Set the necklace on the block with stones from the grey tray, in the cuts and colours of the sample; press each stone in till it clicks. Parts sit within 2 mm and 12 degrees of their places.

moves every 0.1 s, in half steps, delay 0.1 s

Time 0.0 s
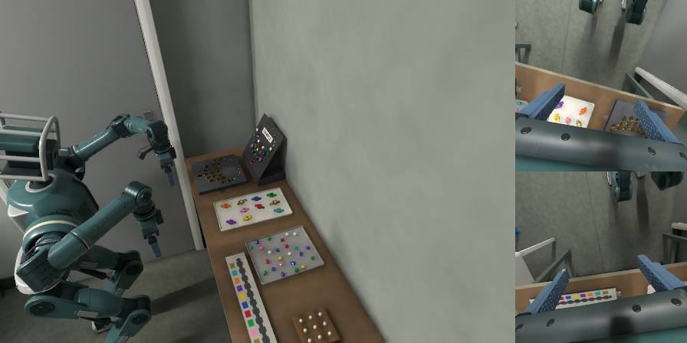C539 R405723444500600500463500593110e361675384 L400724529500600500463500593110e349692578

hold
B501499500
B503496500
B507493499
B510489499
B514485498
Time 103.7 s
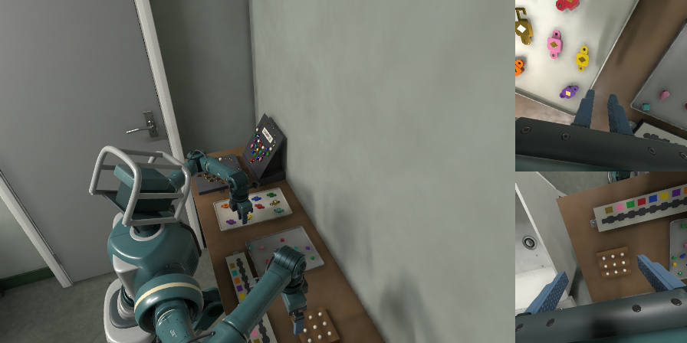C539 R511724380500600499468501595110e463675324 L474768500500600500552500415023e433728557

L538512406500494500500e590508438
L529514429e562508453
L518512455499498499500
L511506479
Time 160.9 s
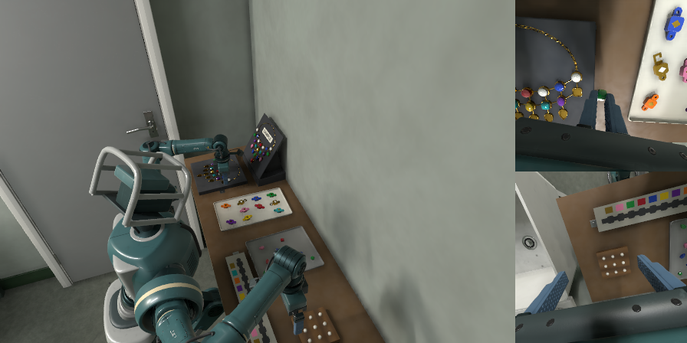C539 R511723380500600500468500595110e463675324 L449768569500600499518499402013e375718564

L476500539501480501500
L488500519
L497500506500496500500
L500500500
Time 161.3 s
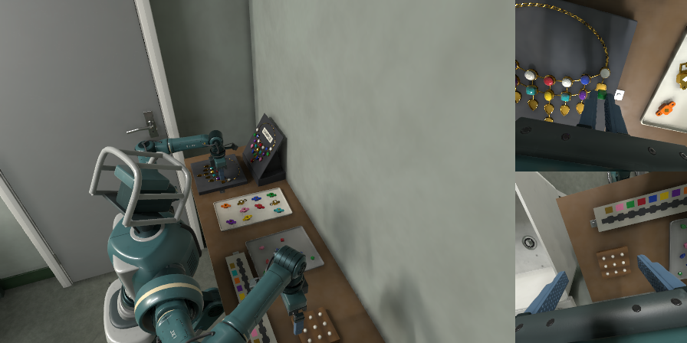C539 R511723380500600500468500595110e463675324 L444768577500600500530500405013e370716562

hold
L500502500
L499512499
L499522499
L497524500
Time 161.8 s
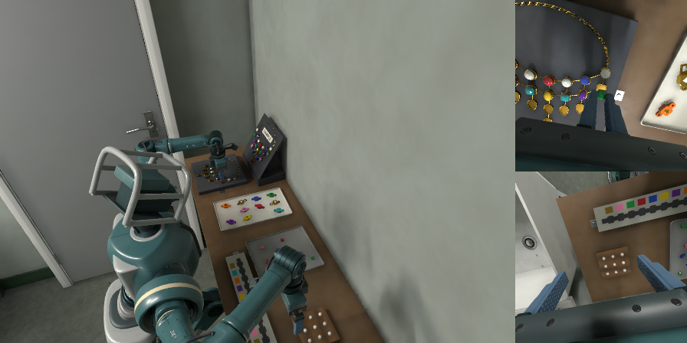C539 R511723380500600500468500595110e463675324 L444769577500600500531500405013e370716562

L500522500
L500516500
L501514499
L500512500
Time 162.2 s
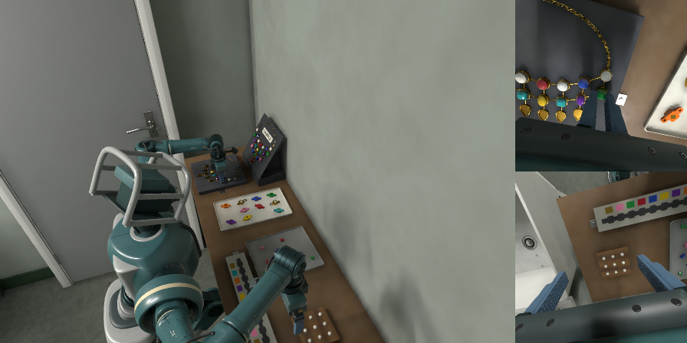C539 R511723380500600500468501595110e463675324 L444773577500600500531500405013e370716562

L500512500
hold
hold
L500504500
L500500500
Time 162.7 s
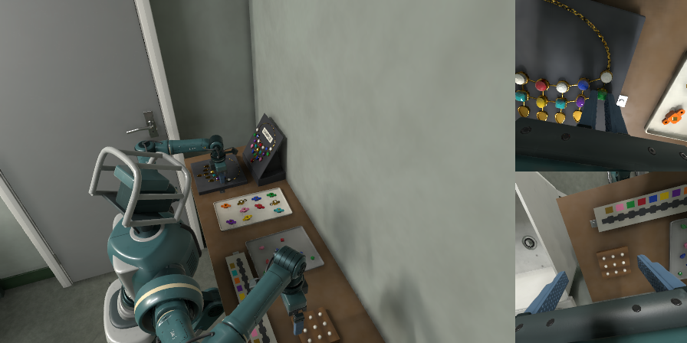C539 R511724380500600500468500595110e463675324 L444774577500600500531500405013e370716562

hold
hold
L500502500
L500504500500500500514
L500504500500500500506
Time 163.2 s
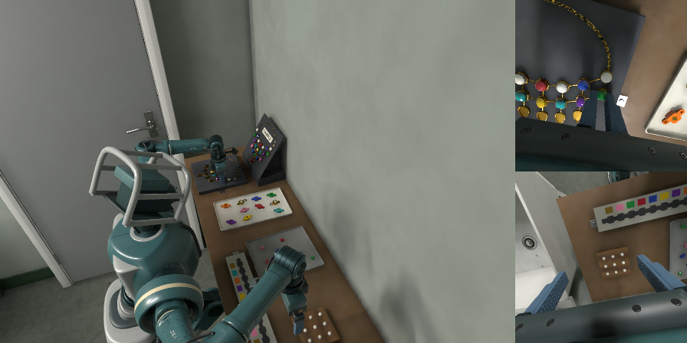C539 R511723380500600500468500595110e463675324 L444774577500600500531500405013e370716562

L500500500
L500484500
L500470497
L506470486
